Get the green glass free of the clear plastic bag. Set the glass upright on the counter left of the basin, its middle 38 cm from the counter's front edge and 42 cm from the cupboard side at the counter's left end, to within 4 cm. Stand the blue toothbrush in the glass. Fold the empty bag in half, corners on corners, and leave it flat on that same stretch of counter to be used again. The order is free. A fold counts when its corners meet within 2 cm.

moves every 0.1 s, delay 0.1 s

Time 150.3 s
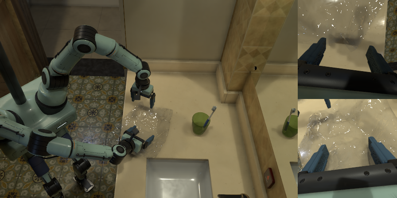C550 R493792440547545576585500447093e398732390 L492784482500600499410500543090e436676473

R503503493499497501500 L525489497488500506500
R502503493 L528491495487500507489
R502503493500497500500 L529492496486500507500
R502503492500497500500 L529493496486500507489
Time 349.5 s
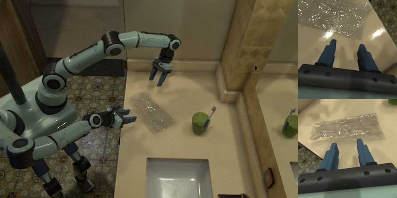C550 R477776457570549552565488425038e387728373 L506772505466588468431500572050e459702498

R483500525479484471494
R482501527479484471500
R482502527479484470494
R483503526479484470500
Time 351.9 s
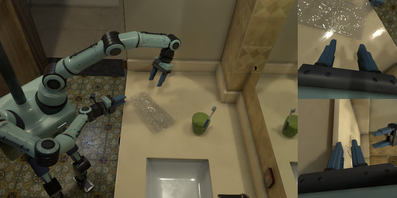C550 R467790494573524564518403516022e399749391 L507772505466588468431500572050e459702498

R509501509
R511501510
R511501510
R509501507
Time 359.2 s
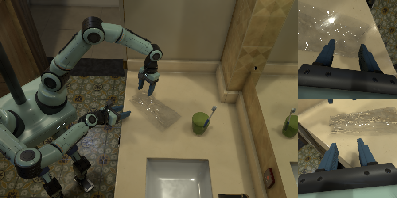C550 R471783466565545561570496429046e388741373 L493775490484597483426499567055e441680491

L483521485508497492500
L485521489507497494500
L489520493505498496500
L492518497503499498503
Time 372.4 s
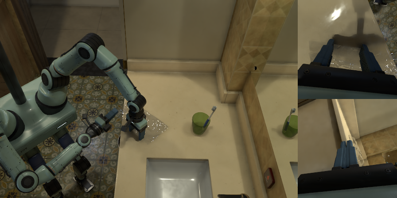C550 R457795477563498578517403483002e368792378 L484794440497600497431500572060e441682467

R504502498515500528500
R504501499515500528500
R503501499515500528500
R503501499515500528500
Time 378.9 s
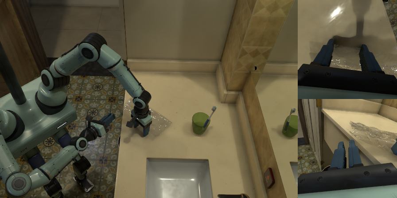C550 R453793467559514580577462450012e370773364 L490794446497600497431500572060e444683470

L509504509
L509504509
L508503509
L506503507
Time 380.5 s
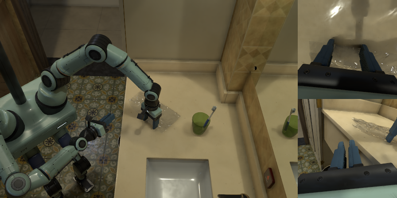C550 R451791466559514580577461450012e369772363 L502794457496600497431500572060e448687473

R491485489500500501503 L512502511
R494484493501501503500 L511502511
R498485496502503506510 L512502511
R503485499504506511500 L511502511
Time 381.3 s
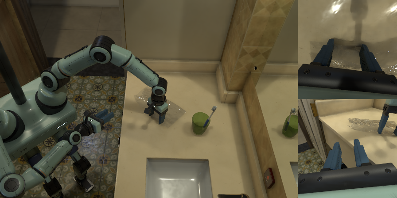C550 R452781464564523573577483438039e369767361 L508792463496600497431499572060e450690475

R512490504503509515500 L498469501
R515492504502508513500 L500471510499500502500
R517495503501506510503 L503472519496500505500
R518498502499504508500 L505472530493500507500
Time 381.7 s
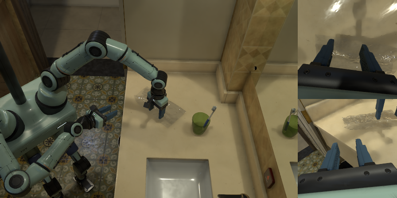C550 R457778465566532568572498431042e375764364 L508781466495600496431499572060e447685478

R520500500498502505500e515484507 L505473536491500509503
R521501501497501504500e516485509 L505476540491499509500
R522503501497501503500e516485510 L506481543491499510493
R522503501497501503500e516481510 L507489544491499509500
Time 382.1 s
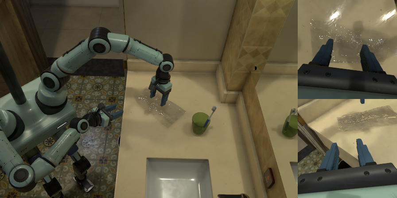C550 R463778465566537566571500429042e379759366 L510773478486598487431500572061e448687483

R522504500497501504503e515481510 L507497546492498508497
R522504500496501504500e515483512 L507503547492498508500
R522504501496501504500e515483513 L506504548493497507497
R522505500496501503500e515484514 L507505548493497507500
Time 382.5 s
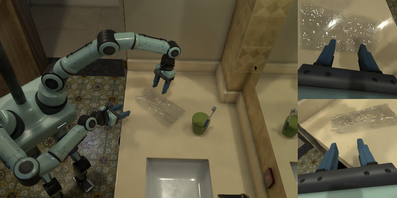C550 R471779466565543563570500428045e385753370 L512772494476594476429500571050e455695490

R521504500497501503500e513482512 L507504545494497507500
R514503499498501502500 L505503532495498505500
hold
hold
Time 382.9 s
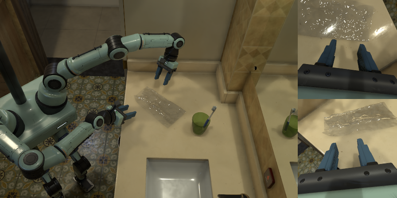C550 R477781466564547561569500428045e389747374 L514773509470590469427500568050e462710501

hold
R500500500
hold
hold
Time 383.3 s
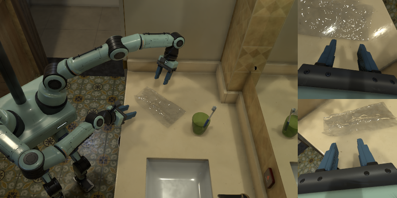C550 R477781466564547561569500428045e389747375 L514773509470590468427500568050e462711502

hold
R499501501 L500500499
hold
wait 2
R501502511499496500487 L495510507505498496485
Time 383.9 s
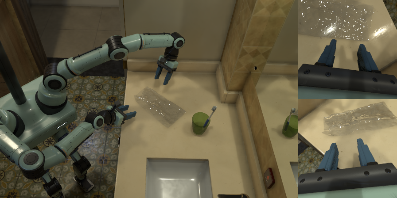C550 R477781466564547561569500428045e389747375 L514773508470590468427500568050e462711501

R502505522499493501472 L490521514510496492470
R503506530499490501500 L486527519513495489500
R502506531499490501490 L486527520513495489489
R501507529499490501500 L487525519513495489500
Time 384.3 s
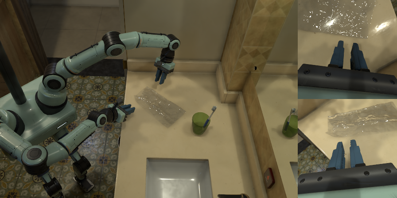C550 R478783473558548566575500434005e394743381 L511780513480595478424499565009e457699498

R501508528498491501500 L487524516512496490500
R503506523499494501500 L489521511509497492500
R505503518 L492519507506498495500
R507502513500499500500 L495517503504499497500
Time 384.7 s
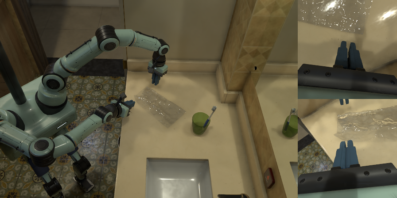C550 R478785482551550570581500441004e398744387 L507788518491599489421500561008e453693496

R507502511 L496517501504500498500
R506502507 L497512500
L499506500501500499500
R501500500
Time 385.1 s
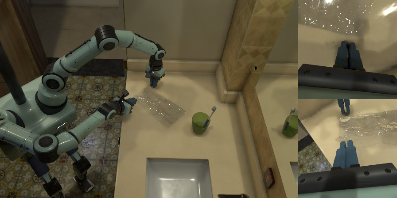C550 R481786486550550570581500442004e400746391 L505794519494600494421499561008e453693495

hold
hold
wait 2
R500499500
hold
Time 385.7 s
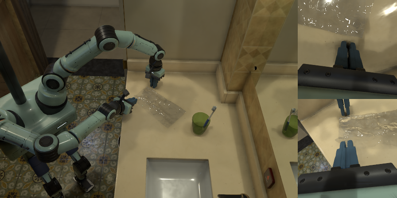C550 R481786486551550570581500442004e400746391 L505794519495600493420500561008e453693495

hold
hold
R503500502 L499500499
R505501505 L497500498
R506501507 L496501497
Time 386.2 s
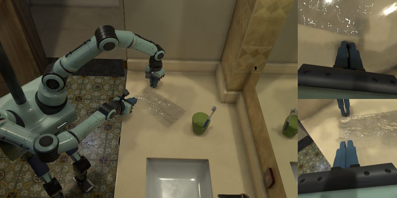C550 R481785486551550570581500442004e400746392 L505794519495600493420500561008e453692495

R506501508 L497501497
R506501508 L498501497
R506501508
R506500508
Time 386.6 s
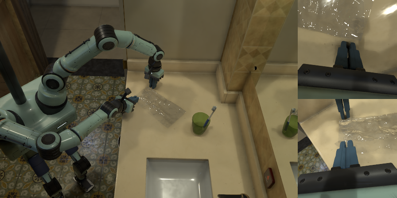C550 R483786489551550570581500442004e401747395 L504794518495600493420500561008e452692495

R506500508
R506500508
R505500507
R503500505
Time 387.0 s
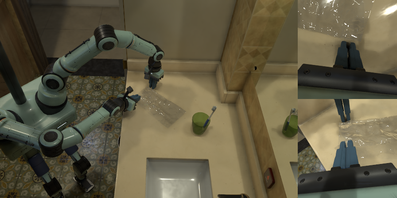C550 R486786492551550570581500442004e403747399 L504794517495600493420500561008e452692495

hold
hold
hold
R502500502
R504500504
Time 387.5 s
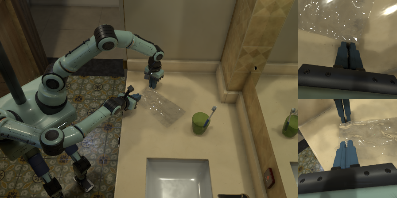C550 R486786493551550570581500442004e403748400 L504794517495600493420500561008e452692495

R504500506
R504500507
hold
hold
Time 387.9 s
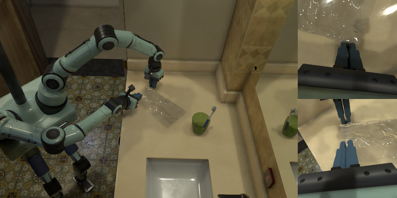C550 R487786495551550570581500442004e404748403 L504794517495600493420500561008e452692495

hold
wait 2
R498500497
R496500495
R495500492
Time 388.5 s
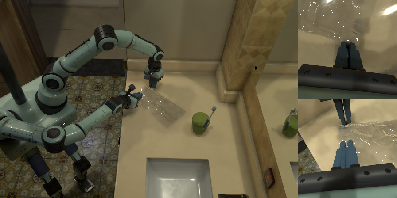C550 R487786495551550570581500442004e403748402 L504794517495600493420500561008e452692495

R495500491
R493500486
R490498481500501500500
R487495474501502500500
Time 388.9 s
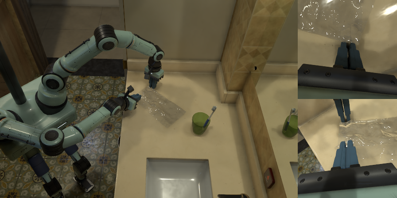C550 R485786491551550570581500442004e402747397 L504794517495600493420500561008e452692495

R484493471501503500500
R484493470501503500500
R486493472501503500500e485491472
R491496481e489497481
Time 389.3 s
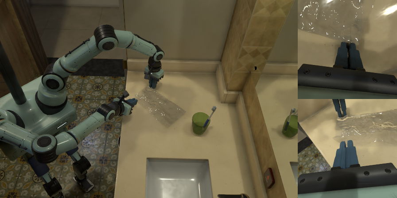C550 R481784482553549569579500439004e398743388 L504794517495600493420500561008e452692495

Re494500491
hold
R500500500
hold
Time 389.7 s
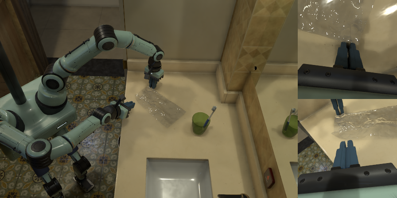C550 R478783477554548569578501438004e395742383 L504794517495600493420500561008e452692495

R498497497499501500514 L500497500
R490488486499505500500e491487486 L504483499500501500500
R481478473498510501515e482482473 L507468495500502500512
R474472463498513502500e474484465 L508461482501503499500
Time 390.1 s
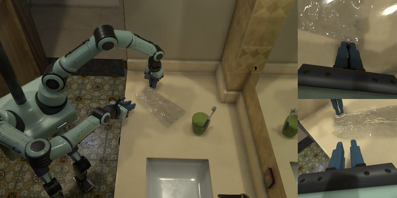C550 R477780475556549566576500435031e393738379 L505791517495600493421500561008e451690495

R472472460498515503510 L505467467501503500525
R472477458498515503500 L503476452501504500500
R473481456498514502506 L502482444501504500512
R472484451499513502500e463489468 L503489441501504499500
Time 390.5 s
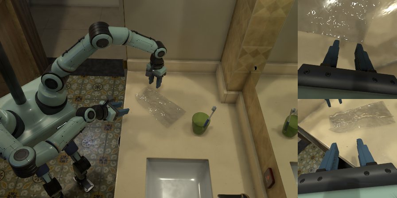C550 R467771460566553554563500423050e382734367 L507780505495600495423499564049e446684490

R470487446499513503507e458488467 L504496441500504499500
R469490443499513503500e453487468 L504503445500504499500
R470492442499513503506e451485472 L503509447500504500500
R471494442499513503500e449485475 L501514450501504500500
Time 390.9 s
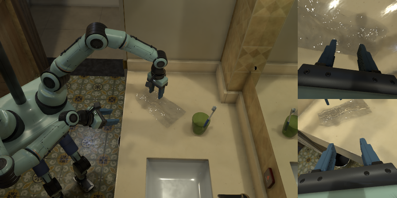C550 R458767444571555544552501415057e371730358 L508778487496600496426500568050e445683485

R471493442499513503506e448484479 L501518451501504499500
R470493443499514503500e446483483 L500520456501504499500
R469493443499514503507e444483487 L500522463500503499500
R469494444499513503500e443483491 L500522477
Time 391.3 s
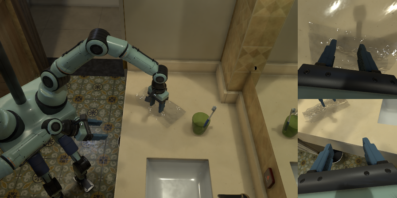C550 R446764420576558529535501406076e347724349 L509785468496600497430499572050e448687477

R470494444499513503506e443482494 L500521490
R470495443499513503500e443482498 L500521498
R471495443499513503506e444483503 L500520501
R472495442499513503500e446484507 L500514501
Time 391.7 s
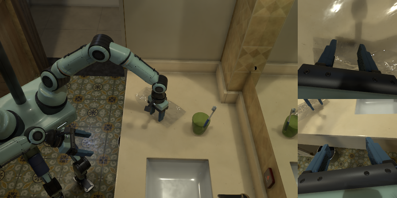C550 R435762400578561516519501402088e326717347 L509792464496600497431500572050e451690475

R472494442499513503507e449484510
R471491442499513503500e450484513
R470490446499513503500
R479493463
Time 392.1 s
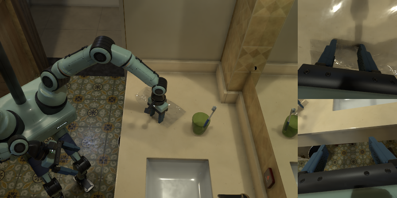C550 R426759382577563504505500400094e313713350 L509794464497600497431500572050e451691474

R489496483
R498499496500501500500
R501500499
hold
